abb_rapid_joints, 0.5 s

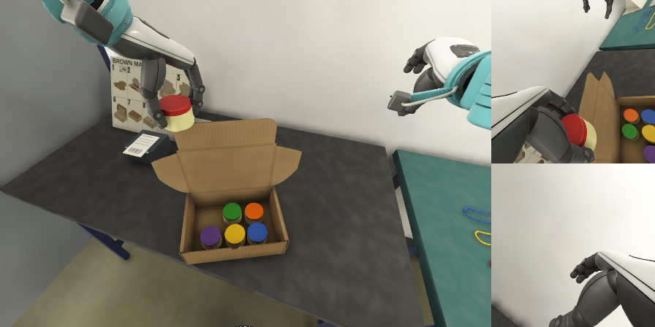R joints 138 59 -119 134 34 -82 96, 529 -277 1202, 59 -16 -79, 76 -21 61, 73, tips 15 2 124, 21 90 126, 4 91 126. L joints 133 49 -97 117 100 -70 37, 434 139 1191, -5 4 -100, -83 56 6, 47, tips 15 -11 124, 21 -73 125, 3 -74 125. Torso joints 318. Base. Head 4 46. Camera 145 6 1374, 69 5 -72, 7 -100 0
T_ROB_R: MoveAbsJ [138.5,59.0,-119.5,134.3,34.1,-81.6,96.4], vmax, fine, tool0;
T_ROB_R: g_MoveTo 73.2;
T_ROB_R: Set_thumb [14.8,2.4,124.4];
T_ROB_R: Set_index [20.7,90.2,125.7];
T_ROB_R: Set_middle [4.0,91.1,125.8];
T_ROB_L: MoveAbsJ [132.8,48.9,-97.1,117.1,100.4,-70.0,36.6], vmax, fine, tool0;
T_ROB_L: g_MoveTo 47.2;
T_ROB_L: Set_thumb [15.1,-11.3,124.4];
T_ROB_L: Set_index [20.9,-72.9,125.1];
T_ROB_L: Set_middle [3.4,-74.2,124.9];
Set_torso [317.6];
Set_base [0.0,0.0,0.0];
Set_head [4.1,46.1];

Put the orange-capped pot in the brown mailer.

T_ROB_R: MoveAbsJ [138.5,59.0,-119.5,134.2,34.1,-81.6,96.4], vmax, fine, tool0;
T_ROB_R: g_MoveTo 73.3;
T_ROB_R: Set_thumb [14.7,2.7,124.4];
T_ROB_R: Set_index [20.7,90.4,125.7];
T_ROB_R: Set_middle [4.1,91.3,125.8];
T_ROB_L: MoveAbsJ [121.9,49.4,-104.4,126.2,85.4,-59.3,41.8], vmax, fine, tool0;
T_ROB_L: g_MoveTo 32.4;
T_ROB_L: Set_thumb [15.4,-29.3,122.4];
T_ROB_L: Set_index [20.5,-64.0,123.3];
T_ROB_L: Set_middle [4.3,-66.5,122.6];
Set_base [0.0,0.2,0.0];
